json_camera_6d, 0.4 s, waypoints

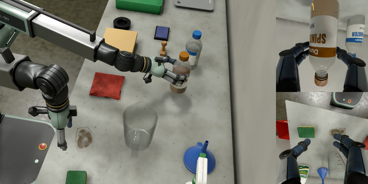R -222 129 947, -6 65 76, -9 -76 64, 61, tips 0 -40 146, 12 38 147, -12 39 147. L 169 -83 1219, 90 11 43, -22 -74 64, 61, tips 0 41 145, 12 -38 147, -12 -36 147. Camera 991, 6 -66 -75
{"right": {"position": [-0.222, 0.129, 0.947], "rotation": [-0.994, 0.030, -0.101, -0.088, -0.760, 0.644], "gripper": 0.061, "thumb": [0.000, -0.040, 0.146], "index": [0.012, 0.038, 0.147], "middle": [-0.012, 0.039, 0.147]}, "left": {"position": [0.169, -0.083, 1.219], "rotation": [-0.389, 0.663, 0.639, -0.216, -0.740, 0.637], "gripper": 0.061, "thumb": [0.000, 0.041, 0.145], "index": [0.012, -0.038, 0.147], "middle": [-0.012, -0.036, 0.147]}}

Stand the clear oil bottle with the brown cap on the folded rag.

{"right": {"position": [-0.222, 0.129, 0.947], "rotation": [-0.994, 0.030, -0.100, -0.088, -0.760, 0.644], "gripper": 0.061, "thumb": [0.000, -0.040, 0.146], "index": [0.012, 0.039, 0.147], "middle": [-0.012, 0.039, 0.147]}, "left": {"position": [0.017, -0.108, 1.211], "rotation": [-0.386, 0.690, 0.612, -0.312, -0.722, 0.618], "gripper": 0.046, "thumb": [0.000, 0.023, 0.142], "index": [0.012, -0.022, 0.145], "middle": [-0.012, -0.021, 0.144]}}
